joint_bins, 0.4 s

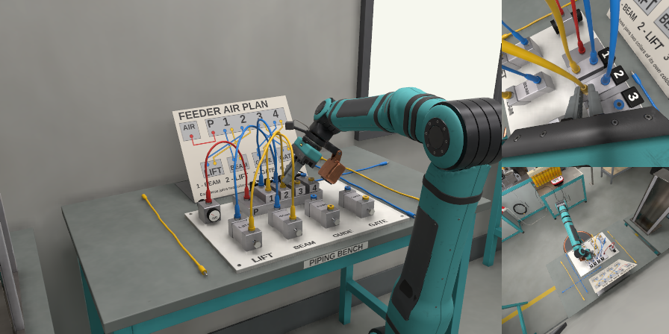R joints 1 -16 121 39 75 83, 499 128 100, 6 61 -79, 100 -8 1, 12. Camera -724 596 623, 90 -27 -35, -29 -96 -3

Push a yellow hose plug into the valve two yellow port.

130 127 126 131 131 127 59
